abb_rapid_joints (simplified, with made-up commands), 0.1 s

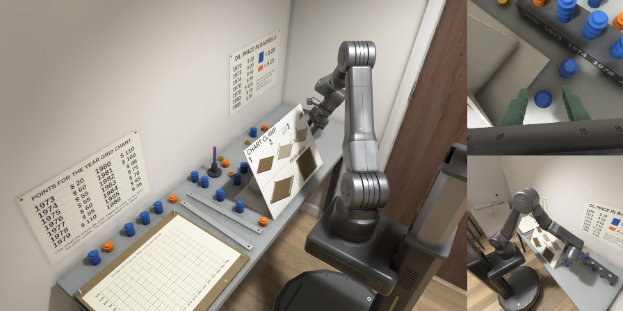R joints 51 51 74 34 62 -112, 442 -388 80, 36 34 -87, 68 -73 -1, 50. Torso joints 455. Base. Camera -81 882 1011, 46 -63 -62, -80 -60 1
MoveAbsJ [51.2,51.1,73.9,33.6,62.1,-112.0], v10, fine, tool0;
g_MoveTo 49.8;
Set_torso [455.1];
Set_base [0.0,0.0,0.0];

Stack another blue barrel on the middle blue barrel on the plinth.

MoveAbsJ [51.7,52.1,74.5,34.1,62.1,-115.0], v100, fine, tool0;
Set_base [0.1,-0.1,0.0];
